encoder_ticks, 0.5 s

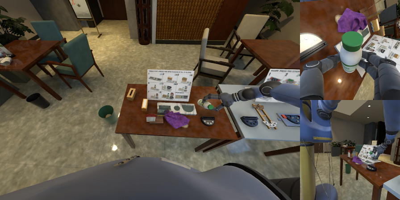R joints 85 81 -111 108 -38 26 63, 624 -428 905, 14 67 -73, 49 59 64, 48, tips 0 -35 176, 15 35 178, -15 35 178. Torso joints 781. Base. Camera 128 -4 1588, 60 5 -80, 8 -100 -1
3017,2966,790,3272,1610,2341,2762,48,0,-35,176,15,35,178,-15,35,178,781,0,0,2048

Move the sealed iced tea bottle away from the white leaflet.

2988,2940,819,3208,1604,2398,3023,33,0,-11,168,15,17,173,-15,16,173,781,0,0,2048
